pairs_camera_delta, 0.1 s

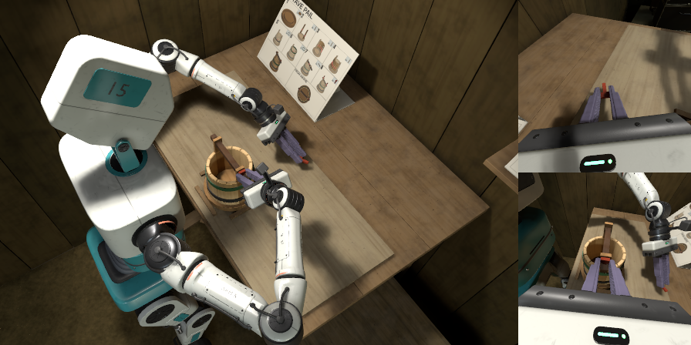R -43 10 1312, -44 -24 86, 84 -45 31, 21. L 138 -54 1512, 63 69 35, -46 70 -55, 21. Base. Camera 1299, 0 -56 -83

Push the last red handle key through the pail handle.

R: position x=+0 y=+0 z=+1 rotation rx=-0.1 ry=+0.1 rz=+0.0 grip=+15 | L: position x=-16 y=-12 z=-5 rotation rx=-6.0 ry=-6.5 rz=-1.7 grip=-21 | base forward=+0 left=+0 turn_left=+0.0
